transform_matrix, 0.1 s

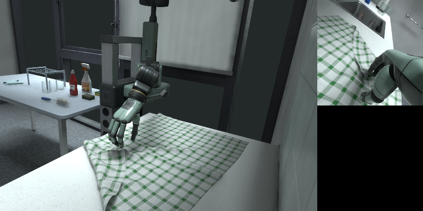R 480 -832 956, -1 -3 -100, -7 -100 3, 49, tips 15 15 124, 21 79 125, 4 79 125, -13 79 122. Camera 869 -1353 1292, -45 84 -30, 87 49 7
matrix: 0.997 -0.071 -0.009 0.480 -0.072 -0.997 -0.030 -0.832 -0.006 0.030 -1.000 0.956; gripper: 0.049; thumb: 0.015 0.015 0.124; index: 0.021 0.079 0.125; middle: 0.004 0.079 0.125; ring: -0.013 0.079 0.122

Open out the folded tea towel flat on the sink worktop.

matrix: 0.992 0.129 0.003 0.483 0.129 -0.991 -0.049 -0.854 -0.003 0.049 -0.999 0.957; gripper: 0.039; thumb: 0.015 0.019 0.124; index: 0.021 0.074 0.125; middle: 0.004 0.075 0.125; ring: -0.013 0.074 0.122
